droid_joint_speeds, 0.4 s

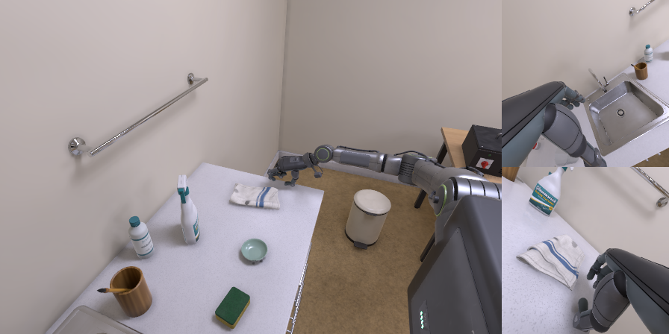R joints -4 65 85 90 -32 -35, 574 -670 25, 32 1 -95, 92 23 31, 25, tips 19 26 128, 20 86 129, 8 52 89, -12 48 79, -25 46 71. L joints 22 136 124 119 -54 37, 443 405 512, 0 0 -100, -100 0 0, 114, tips 18 13 147, 25 -124 148, 5 -124 149, -15 -125 145, -33 -123 122. Torso joints 818. Camera 334 266 822, 30 -75 -59, -93 -37 -1

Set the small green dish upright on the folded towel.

[0.07, 0.18, 0.19, -0.39, -0.33, 0.83, 0.77, 0.000, 0.000, 0.000, 0.000, 0.000, 0.000, 0.000, 0.000, 0.000, 0.000, 0.000, 0.000, 0.000, 0.000, 0.000, 0.00, -0.01, 0.00, 0.00, -0.01, 0.00, 0.00, 0.000, 0.000, 0.000, 0.000, 0.000, 0.000, 0.000, 0.000, 0.000, 0.000, 0.000, 0.000, 0.000, 0.000, 0.000, 0.000]
